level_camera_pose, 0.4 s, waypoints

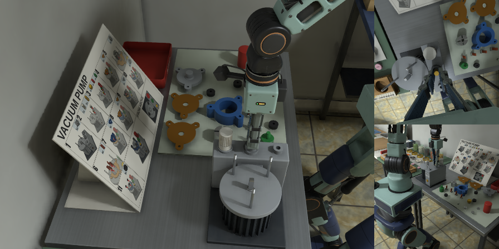R 133 690 607, 0 100 0, 10 0 100, 14. Base. Camera 873, -2 73 69, 100 2 0
R533673402500600500510500600014 B500500500

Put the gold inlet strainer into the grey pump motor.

R533673402500600500510500600029
